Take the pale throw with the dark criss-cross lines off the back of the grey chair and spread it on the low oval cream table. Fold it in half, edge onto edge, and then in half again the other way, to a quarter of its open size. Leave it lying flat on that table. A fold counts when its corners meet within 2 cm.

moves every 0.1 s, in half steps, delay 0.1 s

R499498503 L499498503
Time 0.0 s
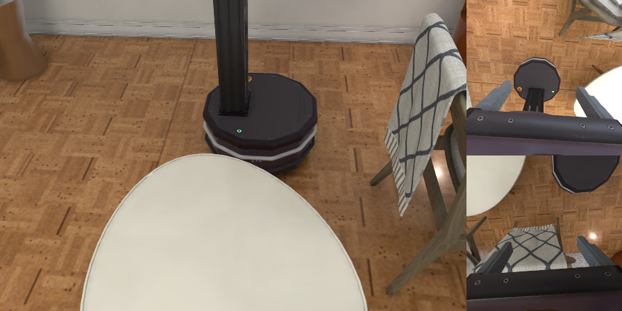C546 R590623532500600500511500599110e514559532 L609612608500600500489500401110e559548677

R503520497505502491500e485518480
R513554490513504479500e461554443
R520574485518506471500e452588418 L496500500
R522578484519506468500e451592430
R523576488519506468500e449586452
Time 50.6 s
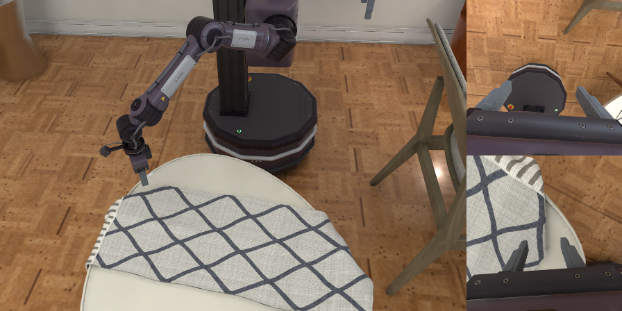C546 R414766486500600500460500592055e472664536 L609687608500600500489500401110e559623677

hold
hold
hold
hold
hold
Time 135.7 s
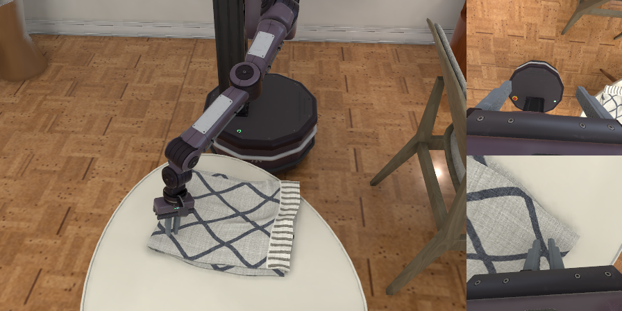C546 R440776437482595476412473460012e498687508 L609657608500600500489500401110e559593677

R504518498
R501520502
R502522504e460506523
R496514502e462502527
R484504504e475502517 Le495504493
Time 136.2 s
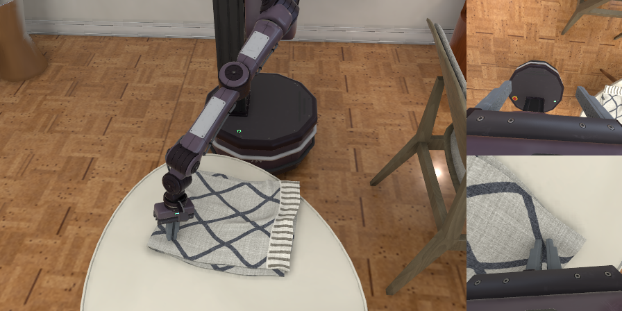C546 R440782437481595475412472460007e490689513 L609657608500600500489500401110e559593677

R478500509e484504513 Le496506495
R471496508e484508518 Le498500496
R467498510e480516524 Le504494498
R465498509e478522529 Le501500497
R464498507e478528531 Le500500496
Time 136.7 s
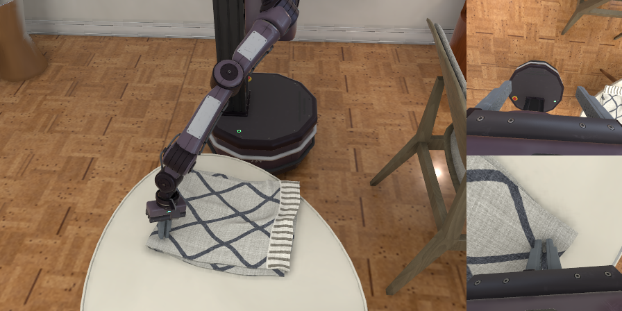C546 R432782439481594473413471461007e486689515 L609657608500600500489500401110e558594677

R471482504e482506519 Le500500496
R484452498e489480505 Le500500496
R494430496e486472504 Le500502496
R500448500e483484511 Le500500496
R503480503e485502515 Le500500496
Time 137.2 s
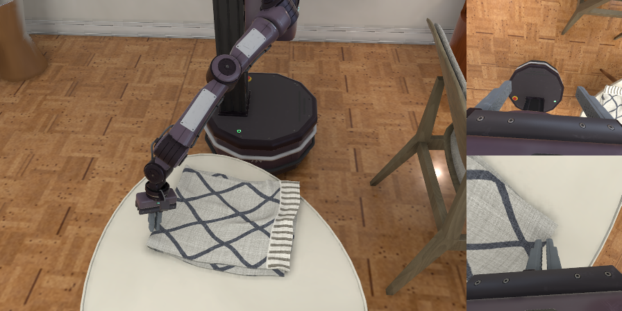C546 R428771440481595474413472461007e484683515 L609657608500600500489500401110e558594677

Re489510515 Le500500496
Re490512513 Le500500496
R502498504500500500500
hold
R501496502500500500511
R499480483493500503500e529506481
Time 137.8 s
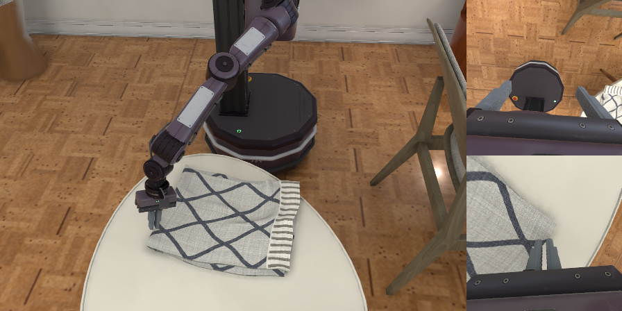C546 R428771440481595474413472460007e484683515 L609657608500600500489500401110e558594677

R509482485493502503500e567508459
R530508515501506497500e574504454
R536514519504506494500e553496471
R527500508503504497500
R522492501502504499500
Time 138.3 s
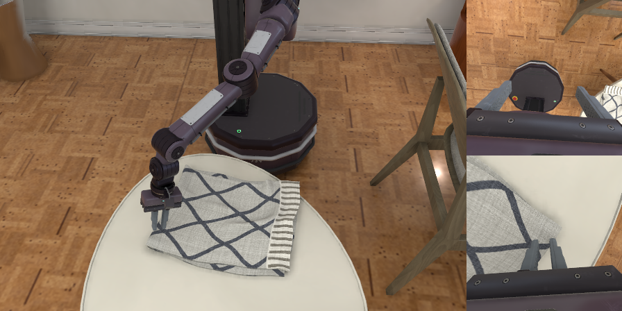C546 R433771439481594473411472464018e499683506 L609657608500600500489500401110e559594677

R522494500501504497500
R523496499499504498500
R524494501499506498511
R548490495500510496500
R580486490501516493523
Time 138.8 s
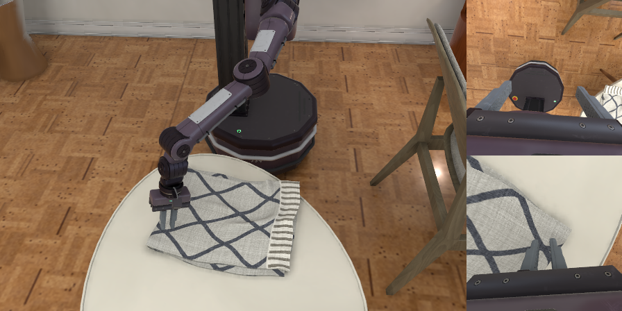C546 R440769439482595474409474468018e508678501 L609657608500600500489500401110e559594677

R599484488501518493500
R604484489501520493519
R603488487502520490500
R601492483502520490500
R601498481503520492500
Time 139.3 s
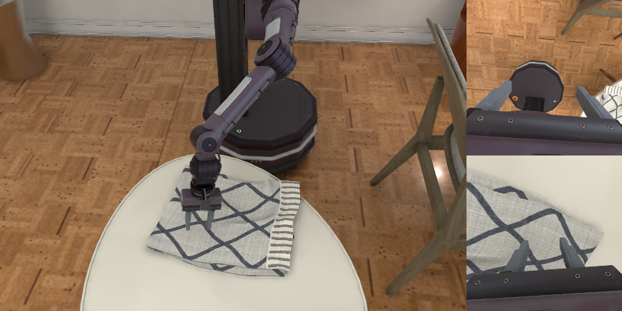C546 R468766435485597478403482485052e523658498 L609657608500600500489500401110e558594677

R601500477501518493500
R599504473501516491500
R599508471501516491500
R596512470501518493500
R597514468501518493500
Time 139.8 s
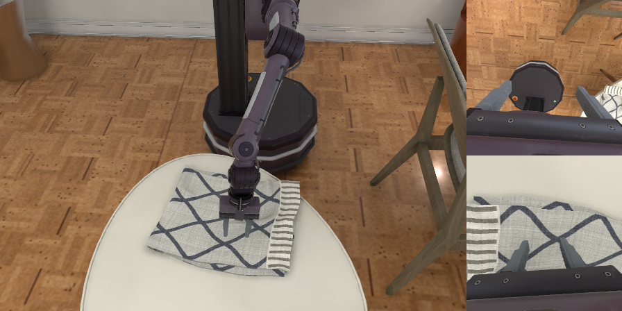C546 R496768427489598482401490502052e526653499 L609657608500600500489500401110e558594677

R596516466501516493500
R596516466499516494500
R572510476499512494500
R540504487500508496500
R525502494
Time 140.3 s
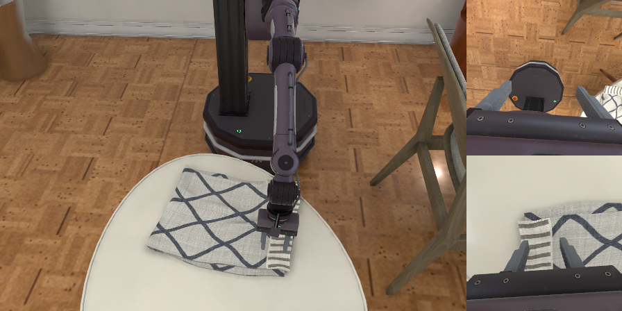C546 R520772419493599485401495516052e526661498 L609657608500600500489500401110e558594677

R522500495499502498500
R522502495499504498500
R524502494499504498500
R517498495499504498500
R517494493499504498500
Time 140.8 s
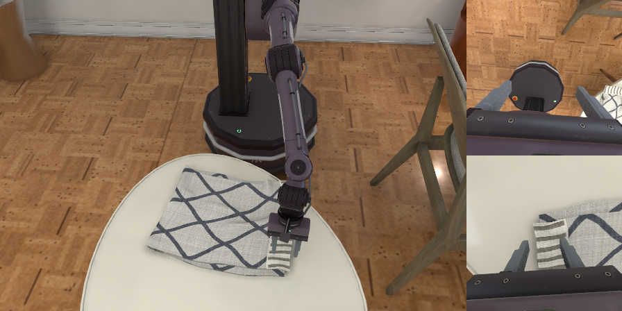C546 R527774416494599485402497519052e527667498 L609657608500600500489500401110e558594677

R521498498501504497500
R514502503
hold
R502496504
hold
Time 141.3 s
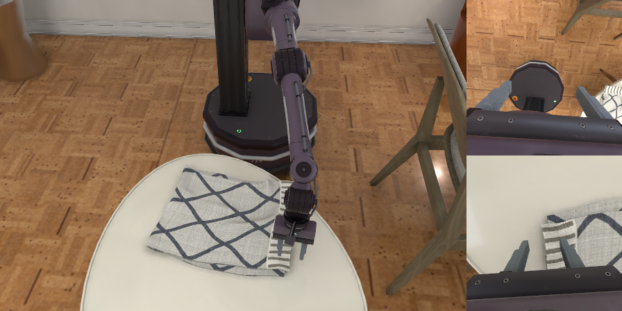C546 R530774415495599485402498522052e530668498 L609657608500600500489500401110e558594677

hold
R498496505
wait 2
L499502503
Re502500499 L499506503e500508496
R499494503 L498508501e500512496
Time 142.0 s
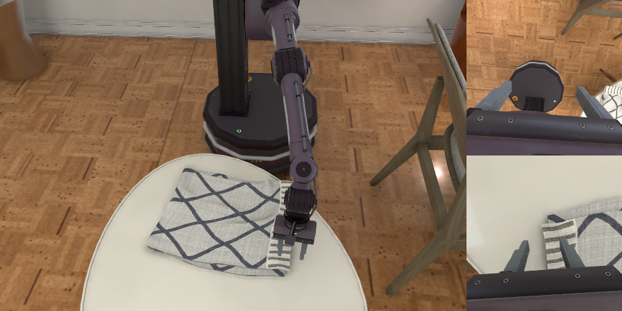C546 R530774415494599485402498522052e530668498 L609658608500600500489500401110e558594677

Re498502501 L498510501e499514494
Re496502500 L499512503e500516496
Re496502500 L497516503e500518496
Re498502501 L499518503e502520495
Re498502501 L499520503e502522495
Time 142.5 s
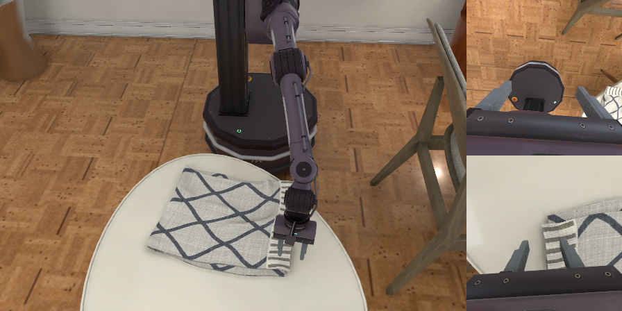C546 R530774415495599485402498522052e529668498 L609662608500600500489500401110e558599677

Re498502501 L498522501e500524496
Re501502502 L498522501e500526496
Re501504502 L499524503e500528496
Re501506502 L499526503e500528496
Re501506502 L499526503e500528496
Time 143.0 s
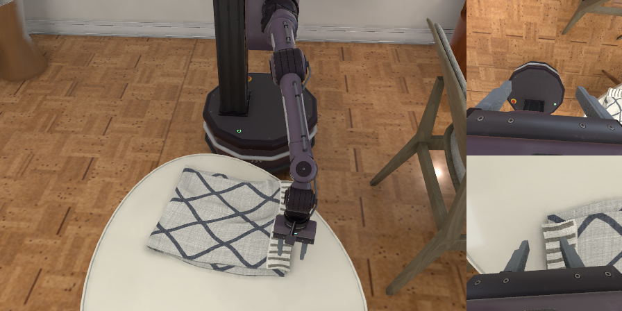C546 R530774415495599485402498522052e529669498 L609670608500600500489500401110e558606677

Re502506504 L496524502e500528496
Re502508504 L496526502e502528495
Re499510503 L499526503e502528495
Re499510503 L499524503e500528496
Re502510504 L499522503e500526496
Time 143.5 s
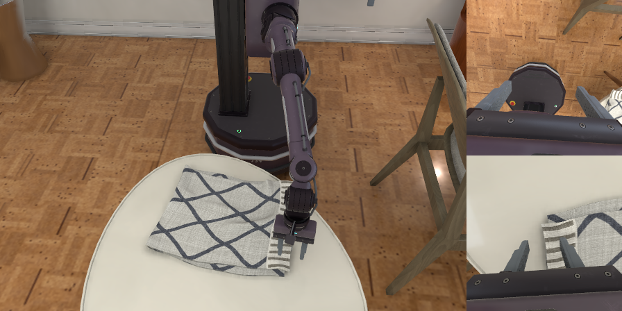C546 R530774415495599485402498522052e529670499 L609677608500600500489500401110e558613677

Re502510504 L498522501e500524496
Re501510502 L498520501e500522496
R499498503e501510502 L499518503e500520496
Re501510502 L499516503e502518495
Re501510502 L498514501e502516495
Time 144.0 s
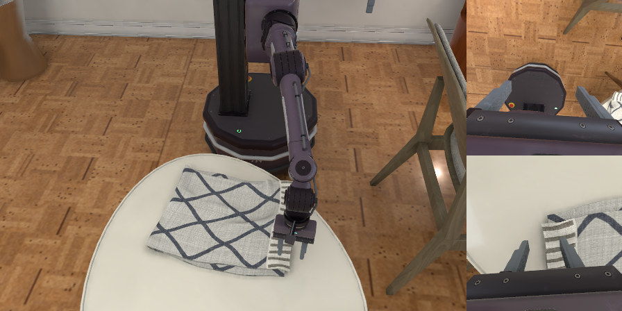C546 R530774415495599485402498522052e529672500 L609683608500600500489500401110e558619677

L498510501e500512496
L499508503e500510496
L499506503e501508497
hold
hold
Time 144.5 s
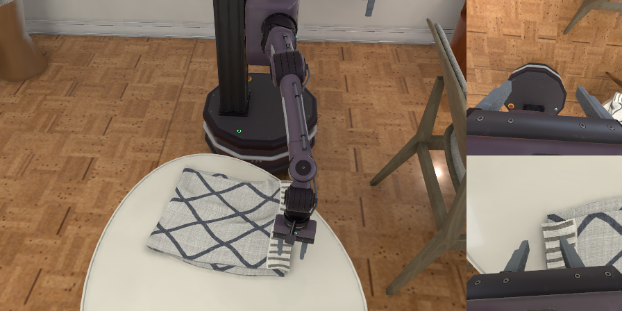C546 R530774415495599485402498522052e529672501 L609685608500600500489500401110e558621677

R498502501
R497512499502500499500
R497524497504500498500
R497528497505500496500
R495528498505500496500
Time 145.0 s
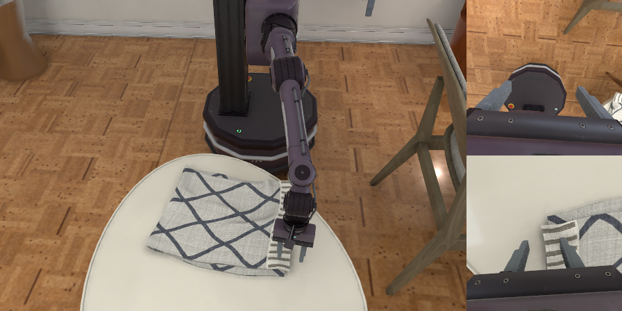C546 R529778415496599488402499522052e529678499 L609685608500600500489500401110e558621677

R497528497506500498500
R495526498506500498500
R494514501
hold
R499500503
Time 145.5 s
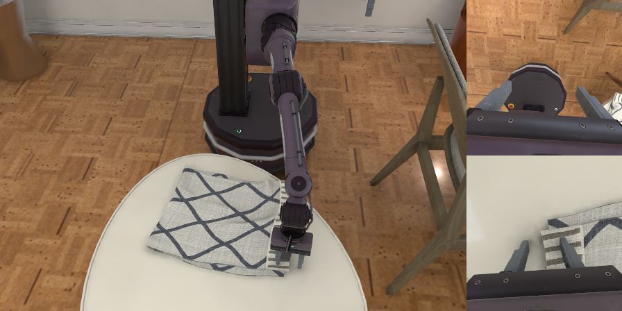C546 R529784414498600492402500522052e529686498 L609685608500600500489500401110e558621677

hold
hold
R499500503499500498493
hold
hold
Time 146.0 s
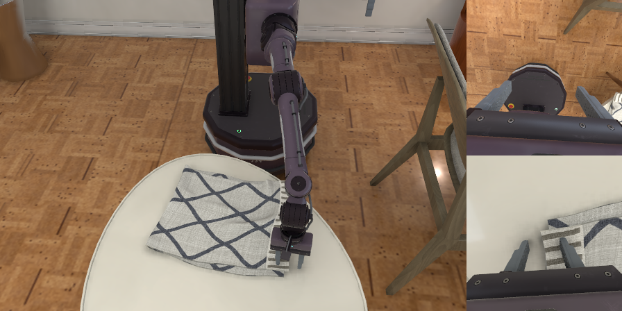C546 R529784414498600492402500522052e529686498 L609685608500600500489500401110e558621677

hold
hold
hold
R500500504500498500492
R497500503
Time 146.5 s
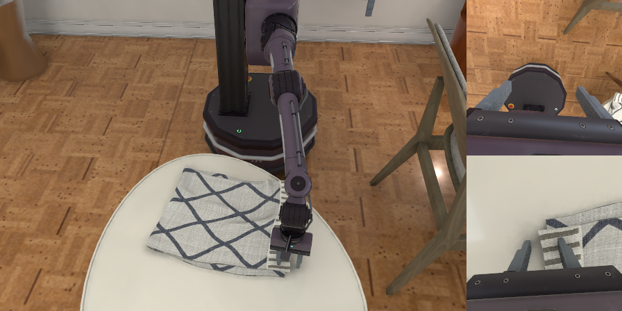C546 R528784414497600492402499521037e529686498 L609685608500600500489500401110e558621677

R495500504499500498493
R493500505
R493500505499500498492
R492502506
R492500506500500500492
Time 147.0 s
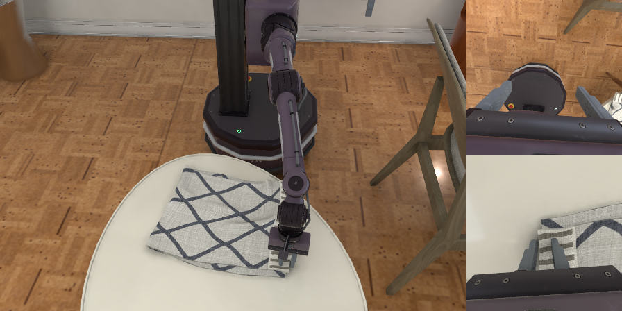C546 R527784414498600491402500521023e528686498 L609685608500600500489500401110e558621677

R490500507
R490500507500500500492
R492500506500500500492
R490500507
R490498507
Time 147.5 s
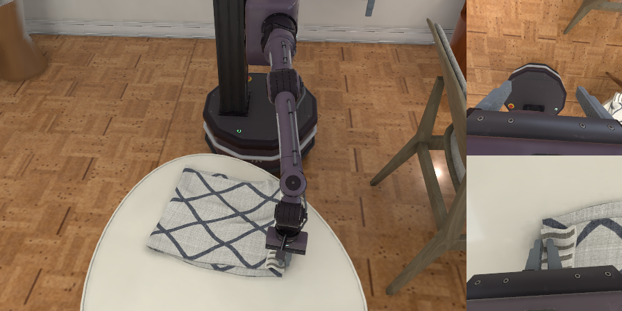C546 R525783414498600492402500521008e527685498 L609685608500600500489500401110e558621677

R489498505
R491498504
R492498506
hold
R497498503
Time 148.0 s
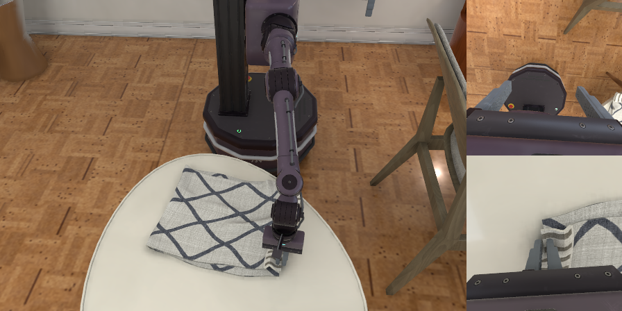C546 R523783415498600492402500521008e526684498 L609685608500600500489500401110e558621677

hold
R497498503
hold
R499498503500500500495
hold
hold
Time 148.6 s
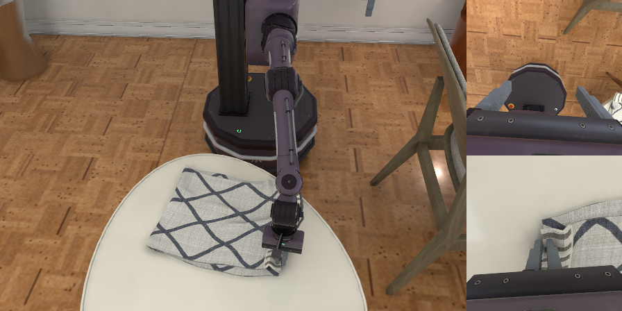C546 R523783415498600492402500521008e526684498 L609685608500600500489500401110e558621677

hold
hold
hold
R499502503
hold
hold
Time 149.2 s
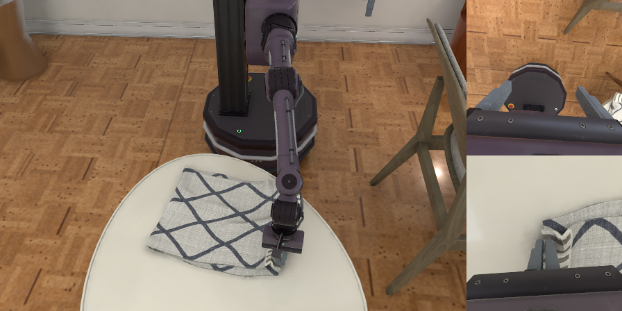C546 R523783415498600492402499521004e526684498 L609685608500600500489500401110e558621677

R498492496
R499486487
R502494484
R502506484
R499508487
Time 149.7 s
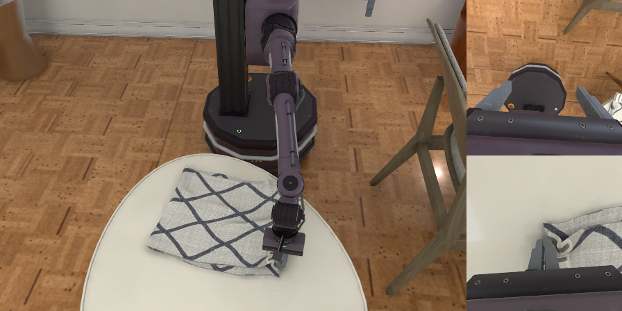C546 R523782411498600492402499521003e527689498 L609685608500600500489500401110e558621677

hold
R498500501497500499500
hold
hold
hold
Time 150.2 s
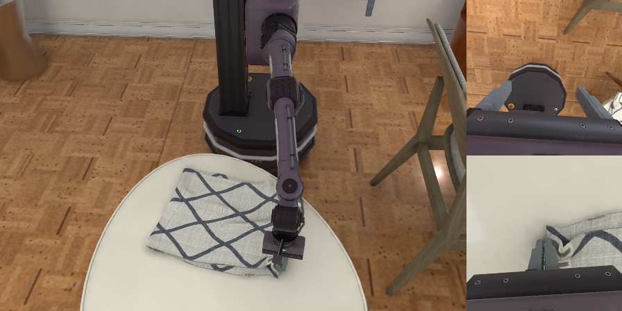C546 R523783410498600491402500521003e527691498 L609685608500600500489500401110e558621677

R509500511
R519500520
R525500524
R523502523502500499515
R514502518
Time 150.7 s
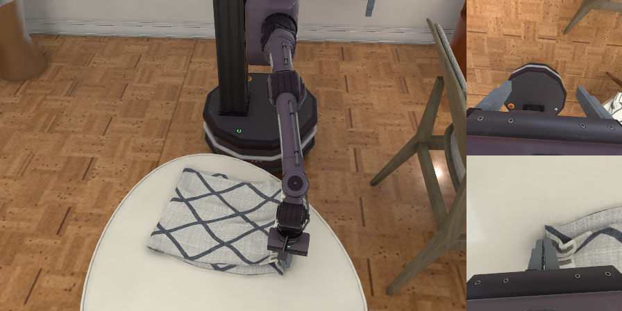C546 R528783414498600491402500521003e528685498 L609685608500600500489500401110e558621677

hold
hold
R499498503
hold
R501496502
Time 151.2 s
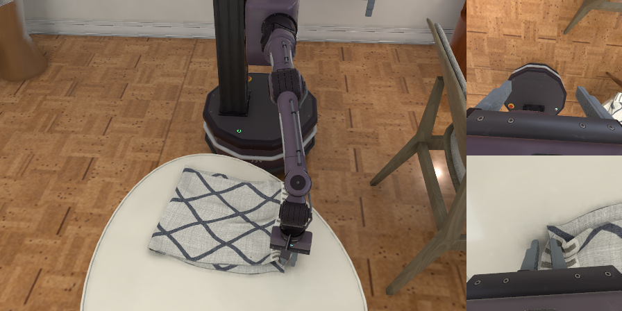C546 R528783414498600492402500521018e528685498 L609685608500600500489500401110e558621677

R505496502
R510494502
hold
hold
hold
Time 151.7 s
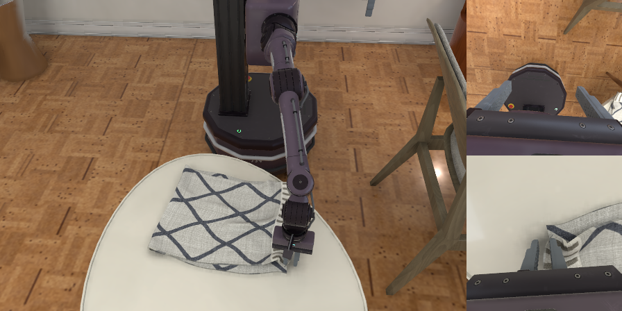C546 R530783414498600492402500521018e529685498 L609685608500600500489500401110e558621677

hold
hold
R500496504
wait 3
R502472504
R505448502500498500503
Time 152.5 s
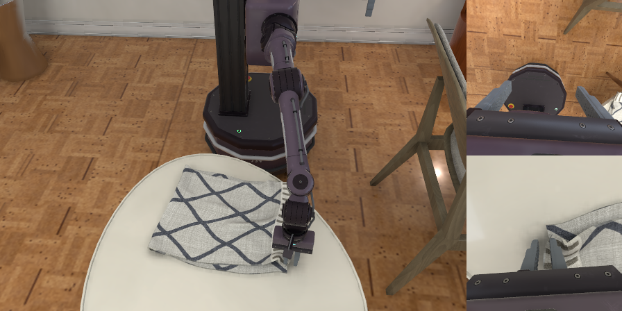C546 R530781415498600492402500521018e529683498 L609685608500600500489500401110e558621677

R503452501498486501500
R496476502501474502504
R494490501501468502500
R492496501501466502500
R492496501501466502500
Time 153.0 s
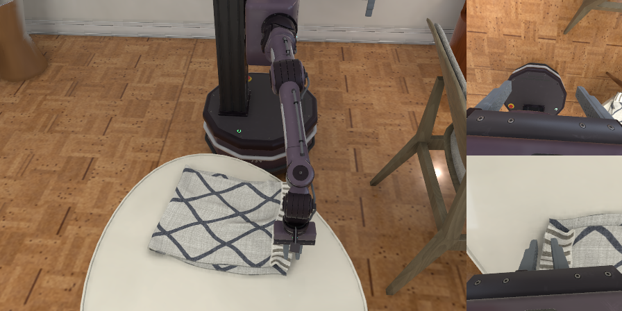C546 R530774414499600491400498498022e529678499 L609685608500600500489500401110e558621677

R492496501501466502504
R492496501501466502500
R492496501501466502500
R492496501501466502500
R492496501501464502504
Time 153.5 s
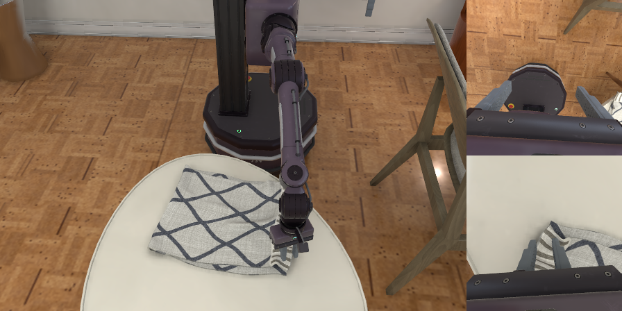C546 R528774414499600492406496465026e529678499 L609685608500600500489500401110e558621677

R492496501501466502500
R492496501501466502500
R492496501501466502500
R494496501501466502504
R491496499501466502500
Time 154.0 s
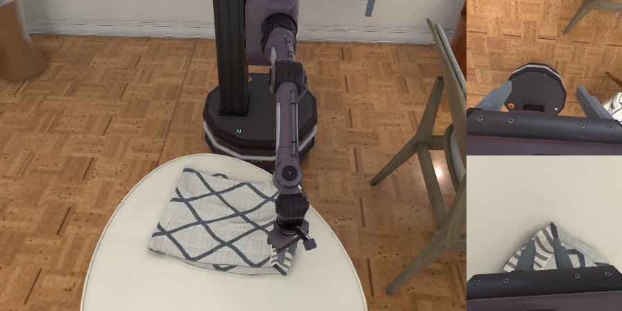C546 R526774414499600493423495436034e529679499 L609685608500600500489500401110e558621677

R491494499501466502500
R494496501501466502500
R492496501501466502504
R492496501501466502500
R492496501501466502500
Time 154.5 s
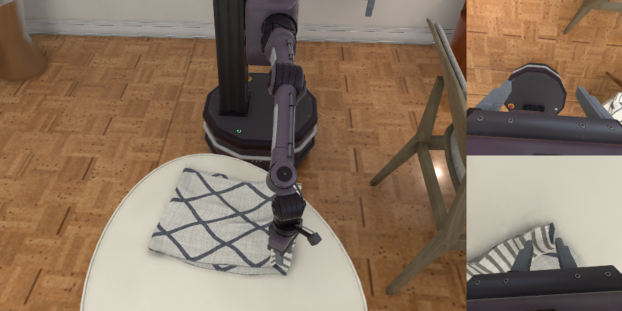C546 R524773413499600494449494414038e528681499 L609685608500600500489500401110e558621677

R492496501501466502500
R494496501501466502504
R492496501501466502500
R492496501501468502500
R494496502501480502500
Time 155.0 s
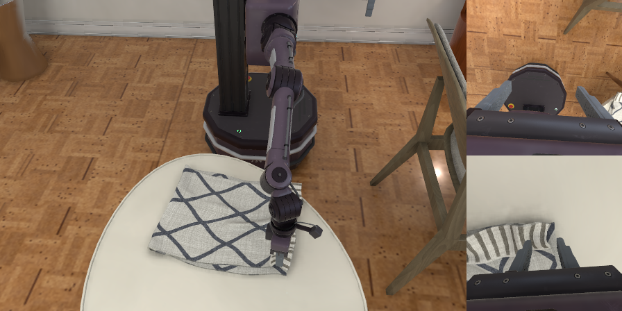C546 R522773413499600495480494402042e527683498 L609685608500600500489500401110e558621677

R497496503500494500500
hold
hold
R500512500
R499526503498498501503
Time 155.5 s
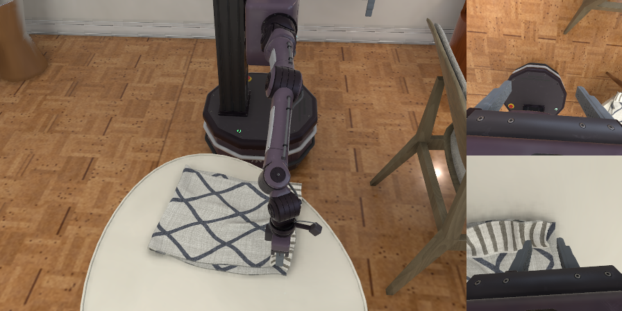C546 R522774413499600494482494402042e527685498 L609685608500600500489500401110e558621677

R498532505496496502500
R499528503496496500500
R499528503
R500528504497498499500
R499514503
